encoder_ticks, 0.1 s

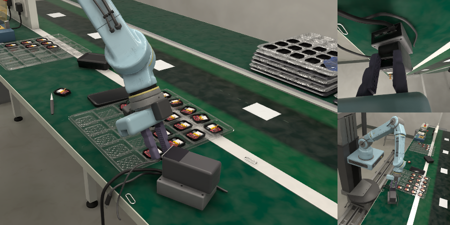R joints 1 46 -38 109 8 16 38, 505 -320 74, 7 -48 -88, 98 19 -2, 22. Torso joints 455. Camera 120 -815 484, 55 69 -47, 79 -62 2
2063,2577,1618,3294,2141,2229,2477,22,455

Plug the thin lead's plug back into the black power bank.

2091,2562,1650,3297,2131,2220,2447,12,455
